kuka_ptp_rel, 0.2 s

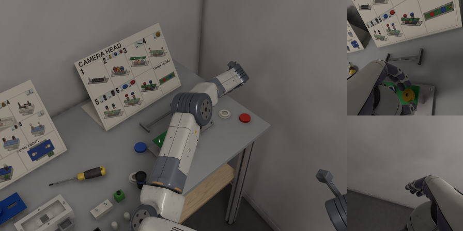R joints 117 13 -83 93 -100 96 -101, 519 42 274, 0 0 -100, 100 0 0, 96, tips 15 -12 123, 21 106 124, 4 106 125, -13 107 122, -28 104 102. L joints -52 131 -6 47 123 -89 121, 409 739 81, -1 0 -100, 89 -46 -1, 30, tips 15 -24 125, 24 -69 126, 7 -69 125, -10 -40 66, -22 -39 60. Torso joints 605. Base. Camera -17 -206 1097, 21 67 -72, 95 -30 0

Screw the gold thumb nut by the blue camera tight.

R: PTP_REL {A1 -0.03, A2 -0.01, A3 -0.02, A4 -0.07, A5 -0.02, A6 -0.03, A7 -0.06}
L: PTP_REL {A1 -0.39, A2 -0.06, A3 0.15, A4 -0.48, A5 0.07, A6 -0.04, A7 -0.26}
L: GRIP(30.0)
